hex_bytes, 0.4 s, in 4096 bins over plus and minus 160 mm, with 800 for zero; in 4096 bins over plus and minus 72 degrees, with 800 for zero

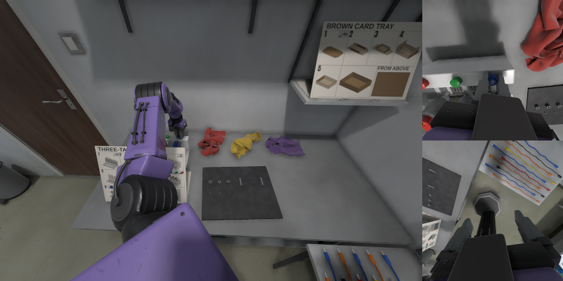R 371 289 -5, 0 100 0, 60 0 -80, 94. L -193 645 678, 0 100 0, 95 0 -30, 21. Base. Head 53 45. Camera 782, 0 71 70, 100 0 0

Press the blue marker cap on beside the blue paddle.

8008008008008008000008008008008047FF8009ED800800800800800
